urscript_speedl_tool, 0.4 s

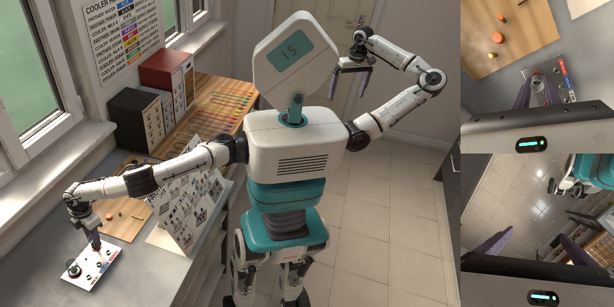R 518 739 1267, 0 100 0, -98 0 -19, 128. L -484 1097 758, 0 100 -1, 79 -1 -61, 31. Base. Camera 1156, 2 65 76, 100 -3 0

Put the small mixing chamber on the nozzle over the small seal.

speedl(in_tool([0.000, 0.000, 0.000, 0.00, 0.00, 0.00]), a=5) # right
rq_move(0) # right
speedl(in_tool([-0.001, 0.000, 0.009, 0.00, 0.00, 0.00]), a=5) # left
rq_move(254) # left
set_base([0.000, 0.000, 0.000])
